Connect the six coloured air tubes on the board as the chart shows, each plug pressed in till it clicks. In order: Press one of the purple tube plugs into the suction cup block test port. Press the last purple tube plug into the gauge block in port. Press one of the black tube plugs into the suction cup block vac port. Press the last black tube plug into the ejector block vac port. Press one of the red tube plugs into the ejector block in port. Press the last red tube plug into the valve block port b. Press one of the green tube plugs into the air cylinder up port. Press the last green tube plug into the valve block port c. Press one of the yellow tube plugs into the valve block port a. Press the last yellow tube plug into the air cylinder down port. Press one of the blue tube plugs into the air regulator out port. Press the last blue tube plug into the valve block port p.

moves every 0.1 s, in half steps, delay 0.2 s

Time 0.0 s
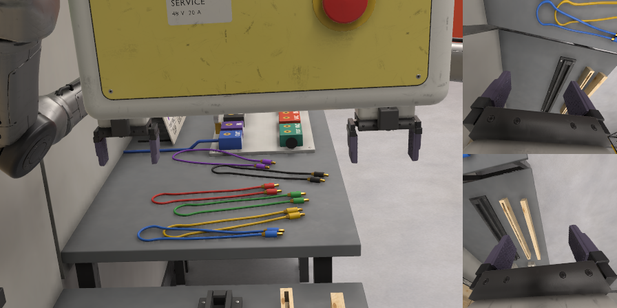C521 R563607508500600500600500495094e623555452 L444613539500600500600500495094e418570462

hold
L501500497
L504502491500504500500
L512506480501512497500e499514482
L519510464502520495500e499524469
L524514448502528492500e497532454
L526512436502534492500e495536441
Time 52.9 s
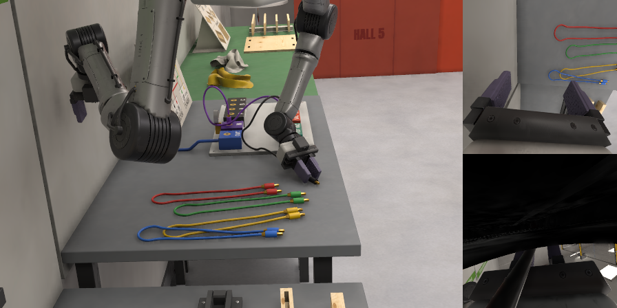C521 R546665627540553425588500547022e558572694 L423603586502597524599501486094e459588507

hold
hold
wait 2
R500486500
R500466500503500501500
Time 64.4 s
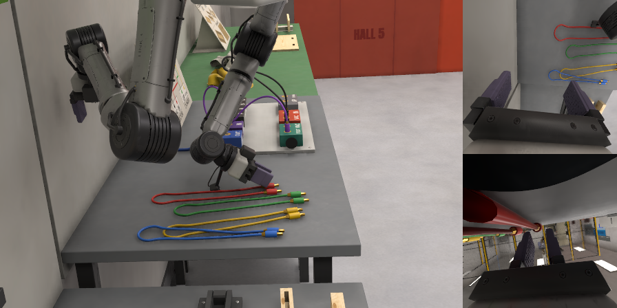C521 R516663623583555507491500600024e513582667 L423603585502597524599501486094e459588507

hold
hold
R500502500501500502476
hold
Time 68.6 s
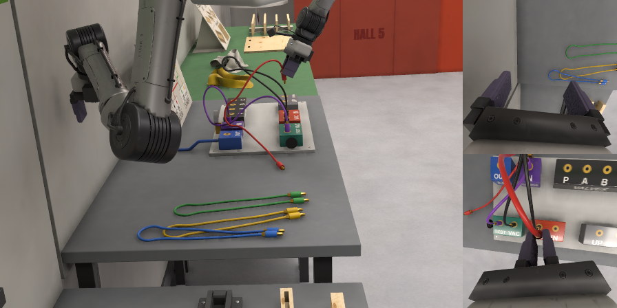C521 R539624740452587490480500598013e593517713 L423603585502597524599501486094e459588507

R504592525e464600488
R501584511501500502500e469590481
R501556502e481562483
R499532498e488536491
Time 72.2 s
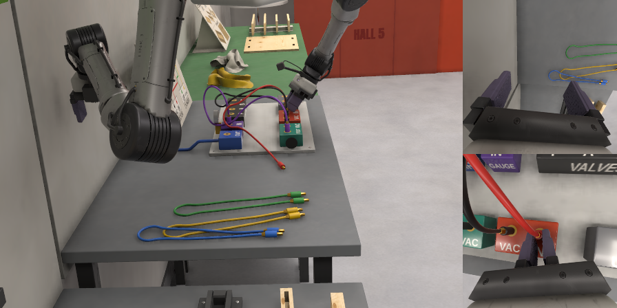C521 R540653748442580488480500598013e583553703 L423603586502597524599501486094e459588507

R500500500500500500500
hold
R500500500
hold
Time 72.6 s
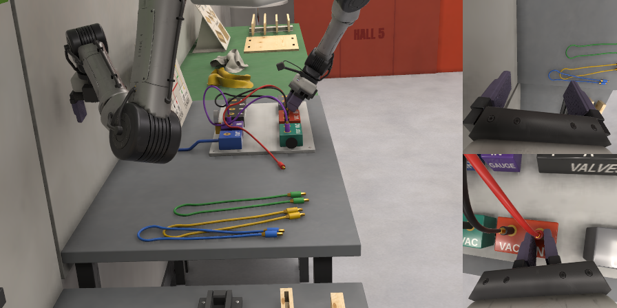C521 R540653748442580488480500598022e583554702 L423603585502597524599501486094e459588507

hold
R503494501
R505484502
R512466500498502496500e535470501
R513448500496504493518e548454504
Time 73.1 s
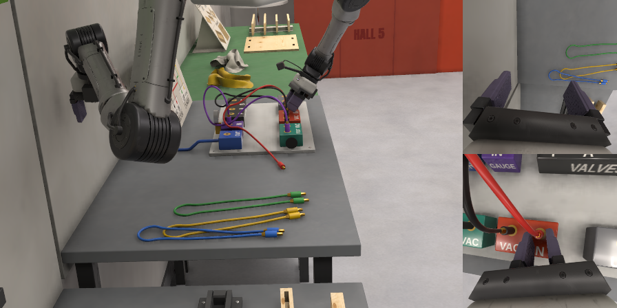C521 R540652748442581488480500598024e583553702 L423603585502597524599501486094e459588507

R512428498492510486500
R505414493488516477500
R499412482481522469500
R496416472476528465500
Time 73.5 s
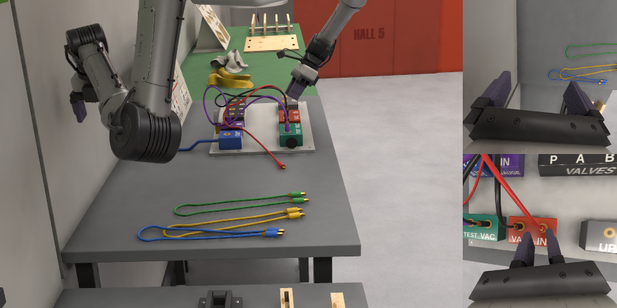C521 R542640747447584488485505599024e592544704 L423603585502597524599501486094e459588507

R496424463474530462500
R496430459475530459500
R492436452474532457500
R489440447474532457500
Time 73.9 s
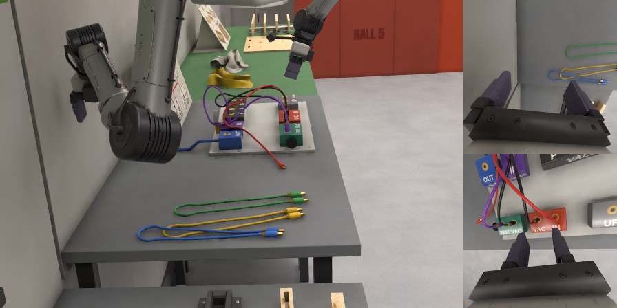C521 R542622740470594481511523597042e597519710 L423603585502597524599501486094e459588507

R487444439474532457500
R486448437474530457500
R484452433474530457500
R482456430473530458500
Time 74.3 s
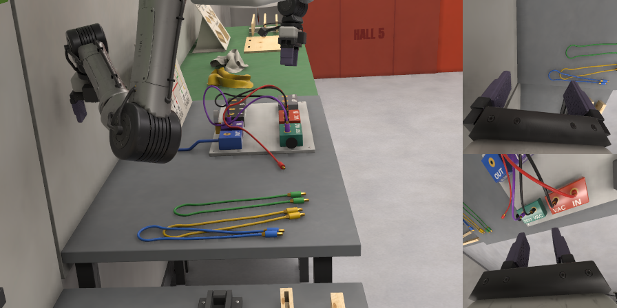C521 R539610728493595469541531586042e597514711 L423603585502597524599501486094e459588507

R479460425474530460500
R478464423474530460500
R478468423474532457500
R480470422474532457500
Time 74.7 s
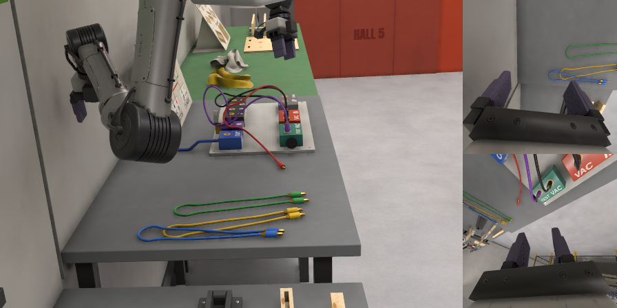C521 R535601713512587452567529568042e595517712 L423603585502597524599501486094e459588507

R477472419475530459500
R476474418474530460500
R474478414474530462500
R474480410477528462500
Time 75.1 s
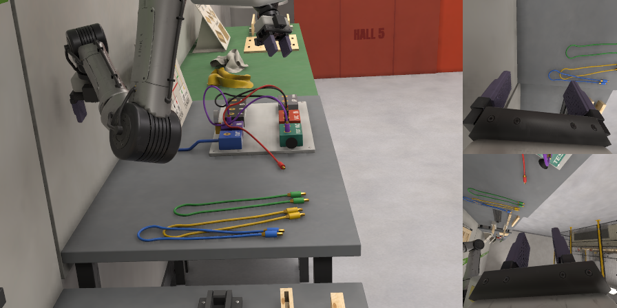C521 R531596699522574436585518550042e592521713 L423603585502597524599501486094e459588507

R471484409481522469500
R472486411486516478500
R477492428492508489500
R485496451
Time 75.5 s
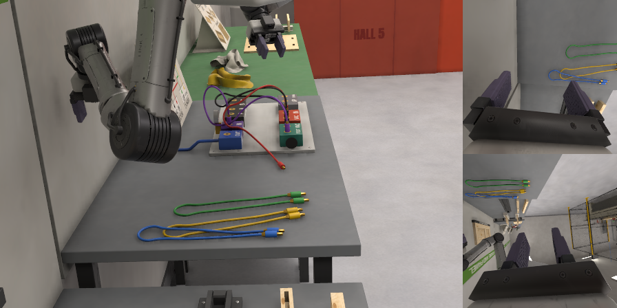C521 R525592678525556421595501531042e587530713 L423603585502597524599501486094e459588507

R490498478500502500500
R496498493
hold
hold
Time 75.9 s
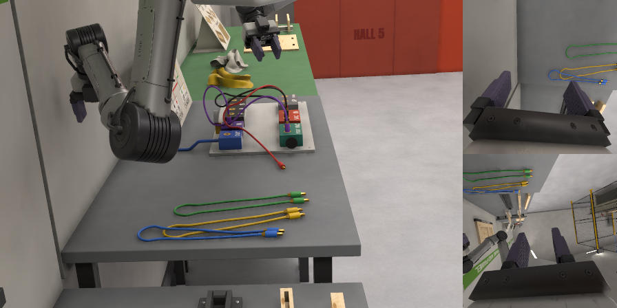C521 R523591671525555420596500529042e586532713 L423603585502597524599501486094e459588507

R500502500
R500510500e497504504 L500510500e500510500
R500524500e497518504 L500524500e500526500
R500540500e498536501 L500540500e500540500
R500552500e497548499 L500552500e502544499
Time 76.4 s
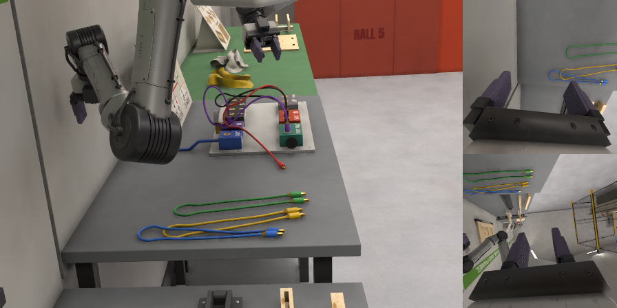C521 R523593671524555420596500529042e586532713 L423605585502597524599501486094e459589507

R500554500e497550499 L500554500e503544496
R500548500e499546498 L500548500e501544497
R500544500e500544500 L500542500e500544500
R500542500e500544500 L500544500e500544500
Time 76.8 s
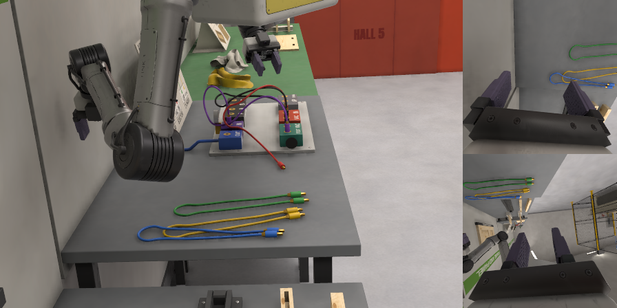C521 R523604671524555420596500529042e585543713 L423616585502597524599501486094e459599507

R500540500e500542500 L500542500e500544500
R500532500e503538501 L500532500e496544502
R500516500e503522501 L500514500e496530505
hold
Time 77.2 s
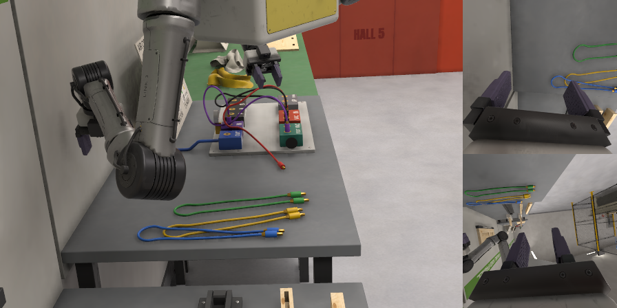C521 R523612671524555420596500529042e585550713 L424624585502597524599501486094e459606507

hold
L500502500
hold
R500502500
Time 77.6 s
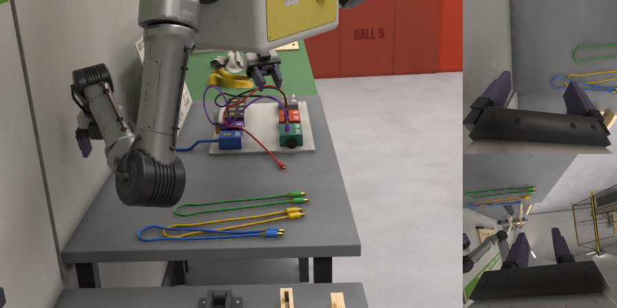C521 R523613671524555420596500529042e585553713 L423625586502597524599501486094e458610507

R500512500
R500526500
R500548500
R500568500
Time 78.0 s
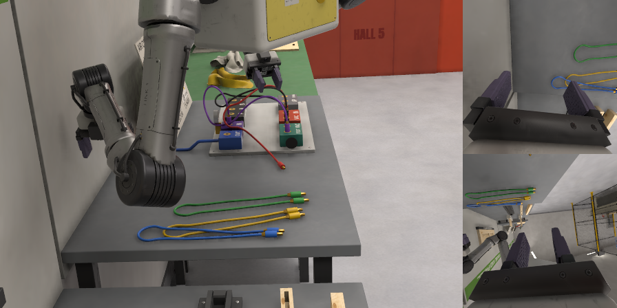C521 R523615671524555420596500529042e585554713 L423625586502597524599501486094e458610507

R502584499
R499592498500500500500
R499598498
R499598498
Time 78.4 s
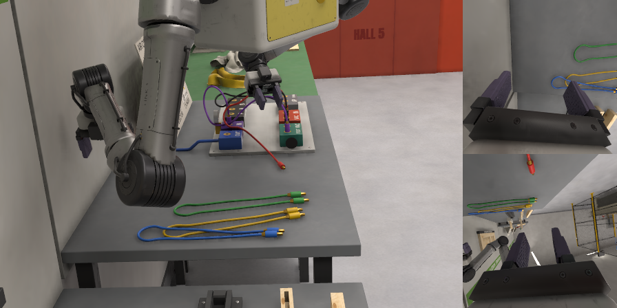C521 R523629671524554420596500529042e582560712 L423625585502597524599501486094e458610507

R500592500
R500582500
R500562500
R500542500
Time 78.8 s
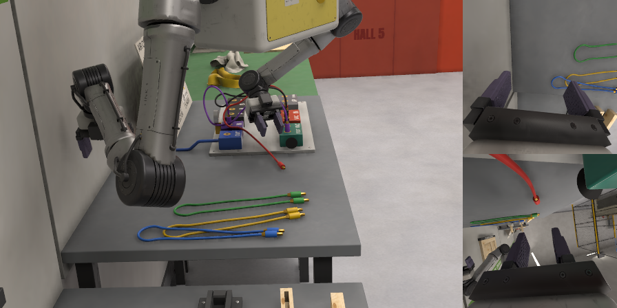C521 R523650671525554420596500529042e575574706 L423625585502597524599501486094e458610507

R501522502
hold
R500500500500500500500
hold
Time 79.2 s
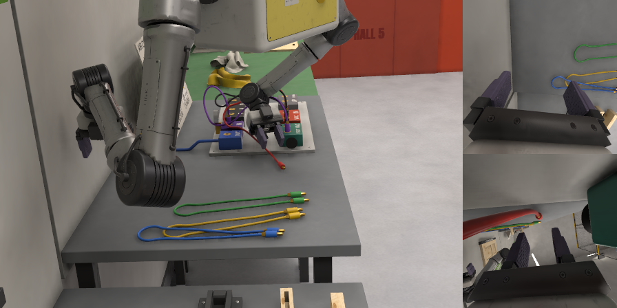C521 R523656671525554420596500529042e573578705 L423625585502597524599501486094e458610507

hold
R502502492500500500482
R507506480
R511510462500502500500
R516514450
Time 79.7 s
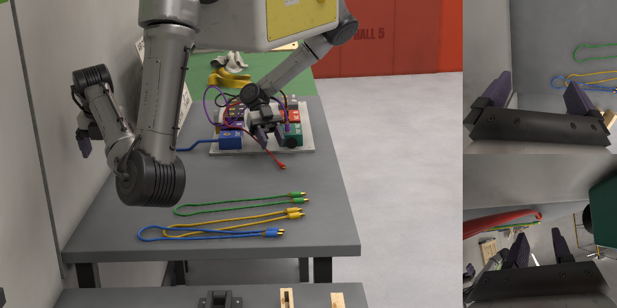C521 R523656669525554420596500529042e574578704 L423625586502597524599501486094e459610507

R517516447
R514516451e504508491
R510518465
R506520481
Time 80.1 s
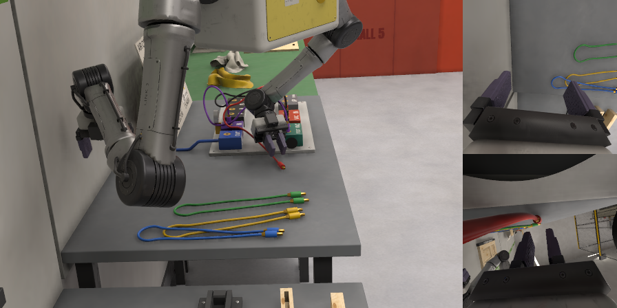C521 R526659659524554419596500528024e576580702 L423625585502597524599501486094e458610507

R503522494
R502522499
R500518500
R500512500
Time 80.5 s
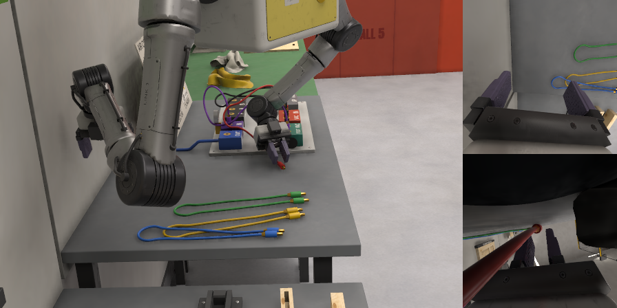C521 R527663657524554419596500528024e575581701 L423625585502597524599501486094e459610507

R500506500
hold
R500502500500500500476
hold
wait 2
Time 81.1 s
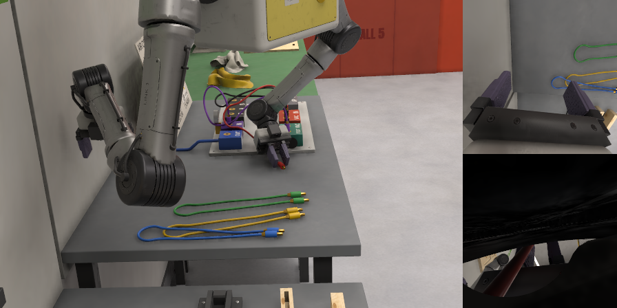C521 R527665657524554419596500528024e574583700 L423625585502597524599501486094e459610507

hold
hold
hold
hold
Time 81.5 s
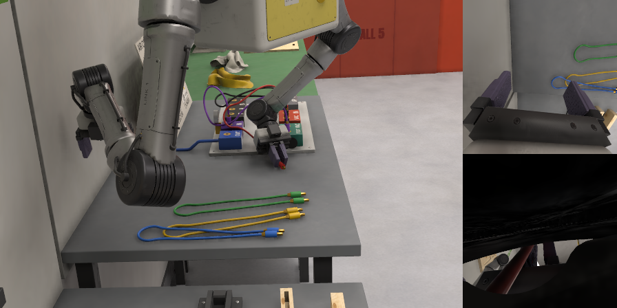C521 R527665657524554419596500529014e574583700 L423625586502597524599501486094e459610507

R500486500
R500464500
R501430502
R500404504503500501500
R499386510507498505500
R494376519514496508500
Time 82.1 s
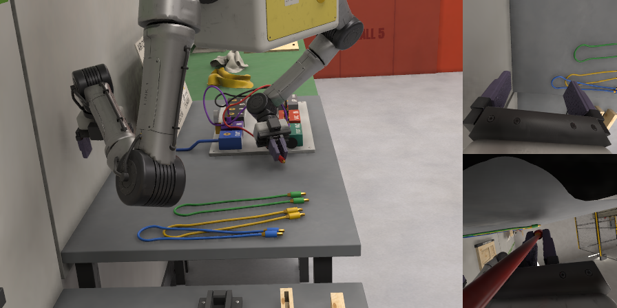C521 R527655657524555420596500529013e579576704 L423625585502597524599501486094e459610507

R490382540523494513500
R483392561530492518500
R477412588536492519500
R472428607539490522500
